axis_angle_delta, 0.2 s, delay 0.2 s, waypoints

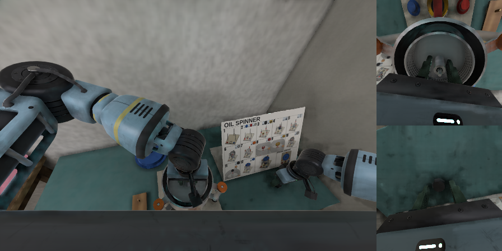R 341 -420 27, 0 0 -100, -22 98 0, 49. L 294 2 184, -1 0 -100, 2 100 0, 35. Base. Camera 144 0 636, 67 0 -74, 0 -100 0

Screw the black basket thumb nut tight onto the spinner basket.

right position: 0.0 -0.1 -1.1; rotation: 0.69 -0.30 -0.65 0.2
left position: 0.0 0.0 0.0; rotation: -0.04 -0.68 -0.74 0.7
base: 0.0 0.0 0.0
